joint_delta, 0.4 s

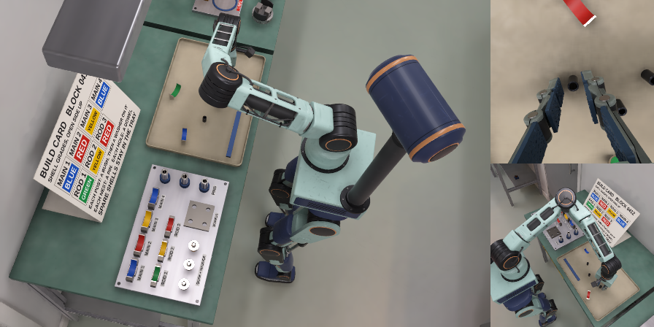R joints -11 67 -68 108 -107 -63 73, 408 -281 41, 0 0 -100, -33 95 0, 28. Torso joints 430. Base. Camera 256 789 1641, 0 -43 -90, -97 -21 10

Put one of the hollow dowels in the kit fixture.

R501503504500504503501499 B500500500
